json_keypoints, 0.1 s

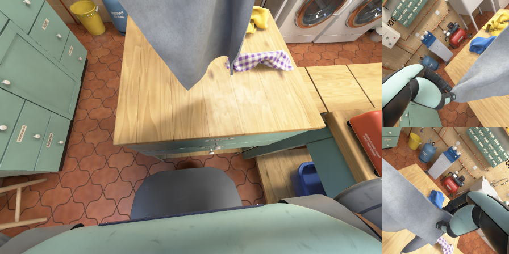R 470 -98 1226, -9 0 -100, 100 1 -9, 2, tips 12 34 103, 19 48 105, 4 49 105. L 468 109 1227, -9 0 -100, -100 0 9, 0, tips 15 -35 103, 17 -48 105, 3 -47 105. Base. Head -6 54. Camera 197 -7 1219, 34 -6 -94, -10 -100 3
{"right": {"points": [480.6, -98.2, 1345.3, 459.3, -98.2, 1226.8, 480.9, -98.0, 1224.9], "thumb": [12.1, 33.9, 103.3], "index": [19.4, 47.5, 104.8], "middle": [4.3, 48.9, 105.1]}, "left": {"points": [478.7, 109.1, 1346.4, 457.5, 109.2, 1227.8, 477.5, 109.3, 1225.9], "thumb": [15.5, -35.0, 103.0], "index": [17.1, -48.4, 105.5], "middle": [2.7, -47.0, 104.8]}, "base": [0.0, 0.0, 0.000], "head": [-0.100, 0.949]}

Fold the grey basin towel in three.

{"right": {"points": [480.5, -98.3, 1345.5, 460.0, -98.3, 1226.8, 479.9, -98.1, 1225.1], "thumb": [15.6, 55.3, 93.2], "index": [16.6, 33.1, 98.7], "middle": [3.8, 39.4, 100.6]}, "left": {"points": [478.5, 109.1, 1346.4, 457.4, 109.3, 1227.9, 477.4, 109.3, 1226.0], "thumb": [16.0, -53.9, 94.0], "index": [16.5, -31.5, 98.0], "middle": [4.4, -39.1, 100.7]}, "base": [0.1, 0.0, 0.000]}
